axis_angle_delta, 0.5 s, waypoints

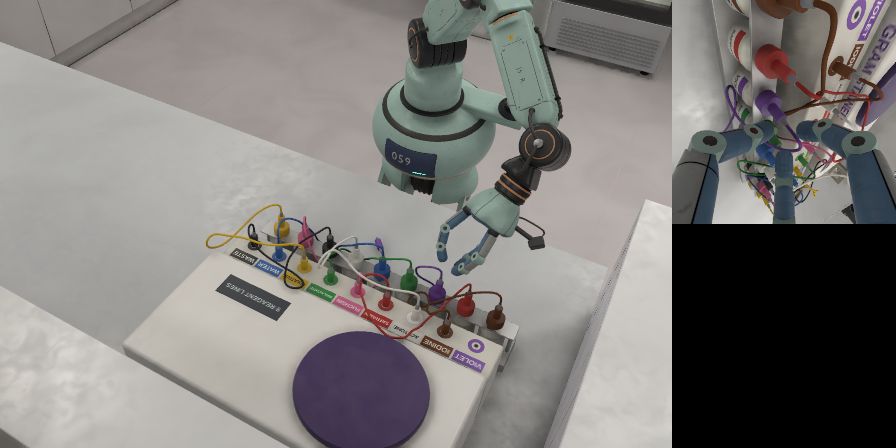R 559 293 165, 57 -30 -76, 67 -36 65, 25, tips 0 -19 147, 18 11 146, -18 11 147. Base. Camera 1347 487 1027, -62 -35 -70, -49 87 1

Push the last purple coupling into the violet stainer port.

position: -2.5 1.4 5.5; rotation: -0.59 0.46 0.67 5.6; gripper: 2.4; thumb: 0.0 0.0 0.0; index: 0.0 -0.1 0.0; middle: 0.1 0.0 0.0
base: 0.0 0.0 0.0
